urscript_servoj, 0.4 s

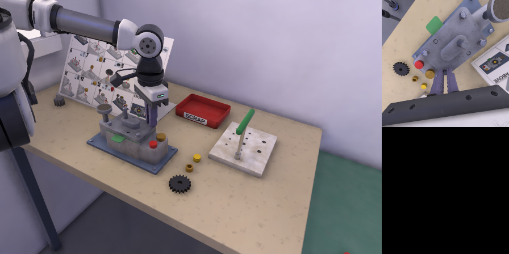R joints -66 99 97 127 87 79 148, 622 19 101, 0 0 -100, 48 88 0, 9. Torso joints 676. Base. Camera 124 -336 517, 74 34 -58, 46 -88 7
servoj([-1.1522, 1.7322, 1.6868, 2.2251, 1.5128, 1.3766, 2.5881])
rq_move(234)
set_torso([0.676])
set_base([0.000, 0.000, 0.0000])

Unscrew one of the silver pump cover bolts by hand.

servoj([-1.1516, 1.7364, 1.6901, 2.2274, 1.5116, 1.3742, 1.9681])
rq_move(236)
set_torso([0.677])
